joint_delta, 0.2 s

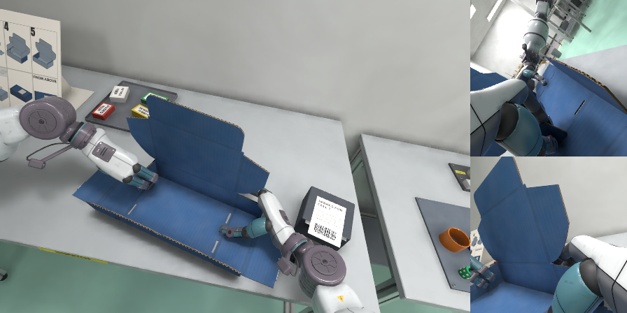R joints 85 53 -73 92 -29 25 143, 769 -109 34, -11 83 -55, 88 34 34, 82, tips 27 7 154, 30 110 155, 6 109 155. L joints 74 52 -49 107 93 -50 -65, 721 129 33, 41 -23 -88, 7 97 -22, 0, tips 21 -46 152, 28 -63 152, 6 -65 154. Torso joints 377. Base. Camera 454 -207 599, 63 23 -74, 46 -88 13

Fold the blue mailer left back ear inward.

R489496509499502496486479t495519499i500489500m500494499 L499498500496503499497500t502479493i501520489m501507496 B500500500
